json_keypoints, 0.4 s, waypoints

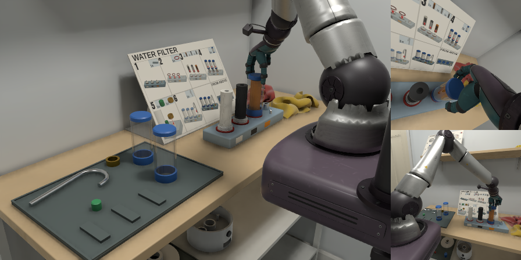R 482 -382 175, -2 1 -100, 86 -52 -2, 69, tips 15 4 124, 24 88 125, 6 90 125, -10 41 62, -22 40 55. Base. Camera -124 648 484, 60 -70 -39, -76 -65 0
{"arm": {"points": [483.9, -382.4, 294.7, 443.7, -358.4, 175.5, 520.1, -404.8, 173.9], "thumb": [14.5, 4.4, 124.1], "index": [23.9, 88.1, 125.3], "middle": [6.3, 89.5, 125.0], "ring": [-10.0, 41.0, 61.7], "little": [-22.0, 39.9, 55.1]}, "base": [0.0, 0.0, 0.000]}

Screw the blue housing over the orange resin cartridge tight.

{"arm": {"points": [484.6, -383.2, 297.5, 445.8, -402.5, 177.5, 523.1, -363.1, 177.5], "thumb": [14.8, 6.0, 124.0], "index": [23.9, 87.6, 125.4], "middle": [6.3, 87.7, 125.0], "ring": [-9.9, 40.7, 64.3], "little": [-20.6, 37.9, 57.7]}, "base": [-0.1, 0.0, 0.000]}
